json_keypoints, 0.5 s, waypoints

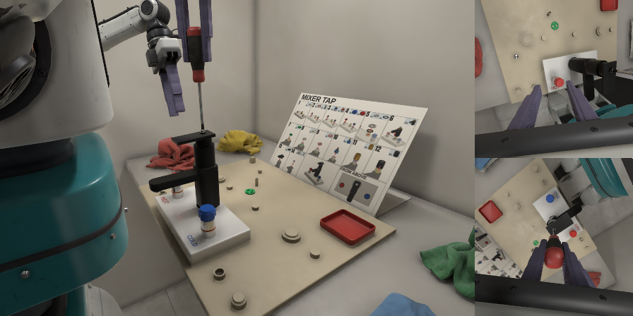R 332 99 393, 1 1 -100, -73 68 0, 29. L 332 266 261, 0 -34 -94, 0 -94 34, 50. Base. Camera 117 -397 382, 49 79 -36, 85 -53 -2
{"right": {"points": [330.9, 97.6, 512.7, 349.8, 82.1, 392.7, 314.3, 115.2, 392.7]}, "left": {"points": [331.7, 307.3, 373.7, 332.0, 233.5, 272.8, 332.2, 299.3, 249.0]}, "base": [0.0, 0.0, 0.000]}

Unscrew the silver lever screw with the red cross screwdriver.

{"right": {"points": [332.4, 98.4, 508.6, 342.5, 97.2, 388.6, 322.4, 100.2, 388.6]}, "left": {"points": [332.0, 307.8, 373.5, 332.2, 234.0, 272.6, 332.5, 299.8, 248.7]}, "base": [0.3, 0.0, 0.000]}
